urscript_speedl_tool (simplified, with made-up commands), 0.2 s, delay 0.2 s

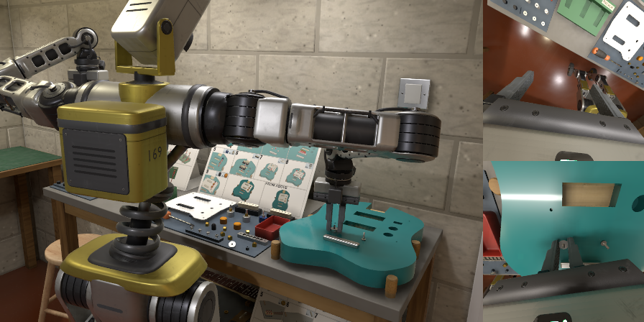R 247 435 991, 0 100 0, 94 0 -35, 17. L -448 181 1232, 0 100 0, 93 0 -36, 110. Base. Camera 503, 0 26 97, 100 -1 0

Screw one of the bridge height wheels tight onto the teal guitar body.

right: speedl(in_tool([0.001, 0.001, 0.000, 0.00, 0.00, 2.07]), a=5)
right: rq_move(255)
left: speedl(in_tool([0.000, 0.000, 0.000, 0.00, 0.00, 0.00]), a=5)
left: rq_move(0)
set_base([0.000, 0.000, 0.00])
